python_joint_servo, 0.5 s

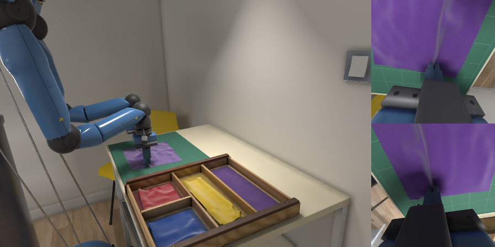R joints -26 4 94 0 -98 -60, 420 -46 812, 0 0 -100, 100 -6 0, 2. L joints -11 0 99 0 -99 -83, 430 151 814, 0 0 -100, -100 6 0, 3. Torso joints 723. Base. Camera 195 -1021 1286, 37 88 -31, 91 -41 -7
right.servo_j([-0.460, 0.065, 1.648, 0.004, -1.713, -1.052])
right.gripper.move(0.002)
left.servo_j([-0.185, 0.000, 1.728, -0.001, -1.732, -1.442])
left.gripper.move(0.003)
torso.move(0.723)
base.move(0.000, 0.000, 0.000)

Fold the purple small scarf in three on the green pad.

right.servo_j([-0.457, 0.068, 1.648, 0.004, -1.718, -1.055])
right.gripper.move(0.000)
left.servo_j([-0.186, 0.003, 1.728, -0.001, -1.736, -1.441])
left.gripper.move(0.000)
